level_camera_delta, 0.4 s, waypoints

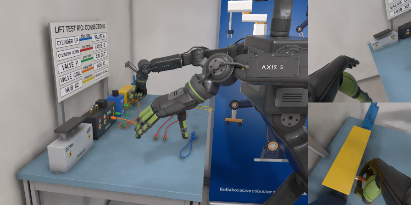R -130 448 1505, -46 84 -28, 22 42 88, 1, tips 17 35 105, 18 58 107, 7 45 63, -10 43 55, -22 42 50. L 21 282 676, -13 97 21, 99 14 -1, 96, tips 15 12 123, 21 -106 124, 4 -106 125, -13 -107 122, -28 -104 102. Base. Camera 487, 0 29 96, 100 0 0

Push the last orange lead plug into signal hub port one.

R502500499500500500499t504518490i504483489m500500500r500501500l500500500 L497501501500500500500 B500500500
